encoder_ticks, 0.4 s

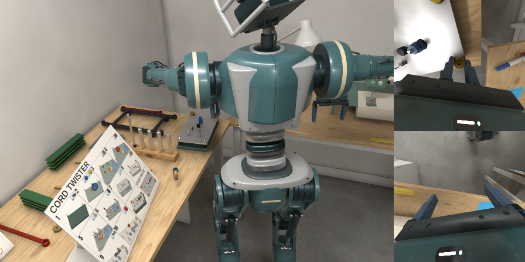R joints 65 88 -92 135 -111 72 -130, 273 -332 111, 0 0 -100, 0 100 0, 110. L joints 74 34 -98 94 75 -75 -74, 455 139 65, 0 0 -100, 68 -73 0, 25. Torso joints 448. Base. Camera -903 210 869, 84 2 -55, -3 -100 -7
2785,3047,1001,3582,790,2864,574,110,2889,2437,938,3119,2902,1200,1205,25,448,0,0,2048

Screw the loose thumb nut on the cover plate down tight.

2789,3050,1005,3585,796,2870,572,110,2928,2434,891,3125,2923,1226,688,21,445,0,0,2048
